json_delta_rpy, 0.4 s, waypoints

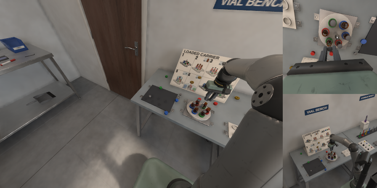R 550 21 107, 0 0 -100, -24 97 0, 17. Base. Camera 2 190 557, 60 35 -72, 50 -86 0

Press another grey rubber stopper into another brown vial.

{"arm": {"position": {"x": -2.5, "y": -3.9, "z": -3.6}, "rotation": {"roll": -0.1, "pitch": 0.2, "yaw": 0.0}, "grip": 0.09}, "base": {"forward": 0.0, "left": -0.2, "turn_left": 0.0}}
